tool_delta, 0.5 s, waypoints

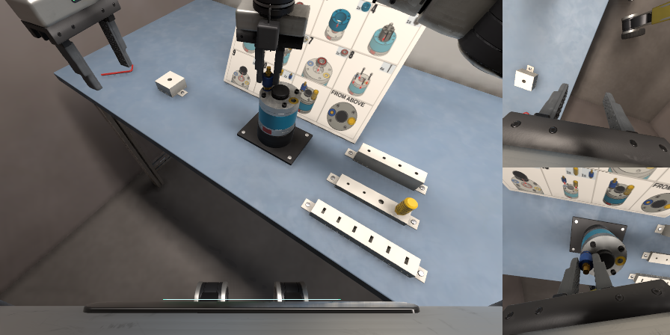R 34 278 396, 0 100 0, 97 0 -23, 22. L -239 227 340, 0 100 0, -44 0 -90, 59. Base. Head 0 57. Camera 439, 0 84 54, 100 0 0

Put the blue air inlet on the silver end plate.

R500500500499501588495 L500500500500500501500 B500500500 E500500
